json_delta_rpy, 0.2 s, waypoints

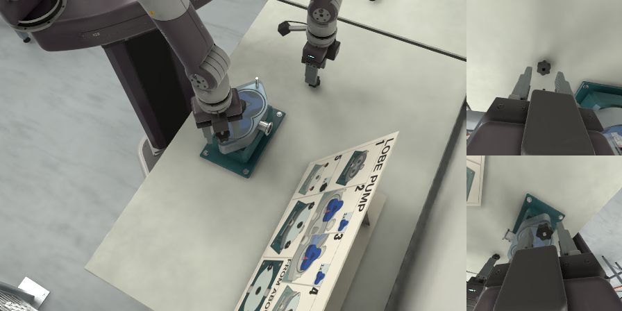R 371 78 134, 2 1 -100, -20 -98 -1, 50. L 253 375 57, 0 0 -100, 64 -77 0, 49. Base. Camera 852 -23 943, -46 11 -88, 38 92 -8

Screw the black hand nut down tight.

{"right": {"position": {"x": 0.2, "y": 0.2, "z": 0.0}, "rotation": {"roll": 0.0, "pitch": 0.1, "yaw": 56.7}}, "left": {"position": {"x": -0.4, "y": 0.6, "z": -0.1}}, "base": {"forward": 0.2, "left": 0.3, "turn_left": -0.1}}
